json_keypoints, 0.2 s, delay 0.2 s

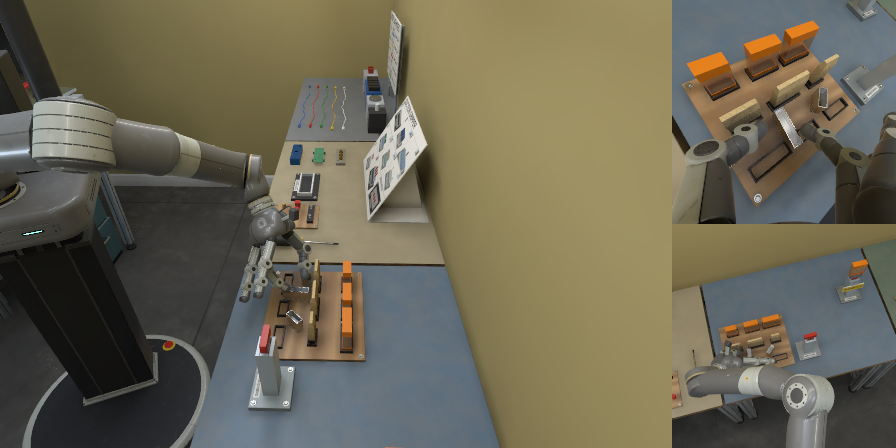R 293 587 63, 63 19 -75, 47 -86 18, 44, tips 0 -35 176, 30 125 157, 0 32 178, -30 125 157. Base. Camera 974 432 721, -76 29 -59, 36 93 0
{"arm": {"points": [217.7, 564.0, 153.2, 278.3, 614.1, 57.2, 308.2, 559.2, 68.4], "thumb": [0.0, -34.7, 175.7], "index": [30.3, 124.5, 157.0], "middle": [0.0, 32.1, 177.9], "ring": [-30.3, 124.6, 157.0]}, "base": [0.0, 0.0, 0.000]}

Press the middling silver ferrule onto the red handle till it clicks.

{"arm": {"points": [205.6, 567.8, 153.4, 266.1, 618.0, 57.2, 296.1, 562.7, 68.5], "thumb": [0.0, -35.2, 175.3], "index": [30.3, 125.1, 157.3], "middle": [0.0, 32.0, 177.8], "ring": [-30.3, 125.2, 157.0]}}
